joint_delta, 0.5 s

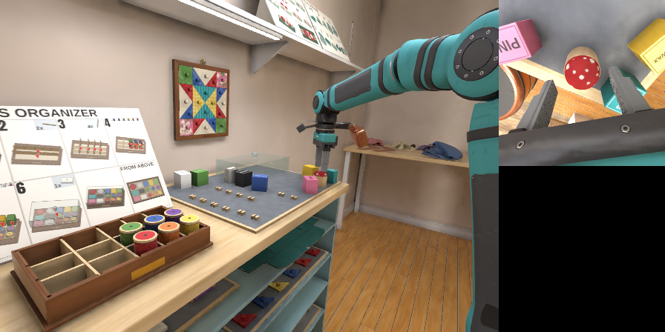R joints 63 9 92 0 79 98, 371 -615 933, 0 0 -100, 32 -95 0, 64. Camera 365 355 1136, 27 -94 -22, -96 -28 4

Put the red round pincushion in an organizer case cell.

R500503524500473500500
